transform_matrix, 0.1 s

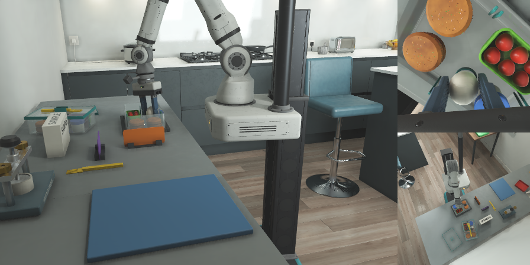R 391 -16 43, -8 7 -99, 79 -60 -10, 42. Base. Camera 291 1267 383, -7 -95 -32, -100 7 -2
matrix: 0.602 0.794 -0.081 0.391 0.798 -0.599 0.067 -0.016 0.005 -0.105 -0.994 0.043; gripper: 0.042
base: 0.000 0.000 0.000

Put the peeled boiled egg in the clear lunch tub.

matrix: 0.602 0.794 -0.081 0.391 0.798 -0.599 0.067 -0.017 0.005 -0.105 -0.994 0.042; gripper: 0.041
